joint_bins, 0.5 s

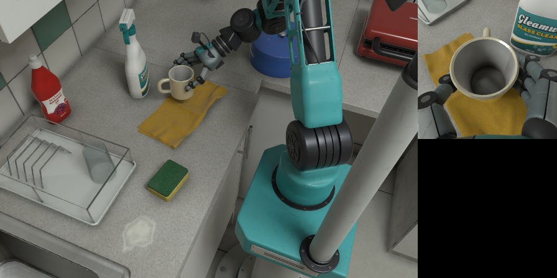R joints 56 37 123 -61 20 11, 425 -145 95, 59 60 -54, 72 -70 -1, 64, tips 0 -42 122, 19 36 123, 0 37 123, -19 36 123. Camera 47 579 833, 24 -58 -78, -92 -39 0

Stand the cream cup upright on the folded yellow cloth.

110 130 157 137 102 106 118 128 128 128 128 128 128 128 128 128 128 128 128
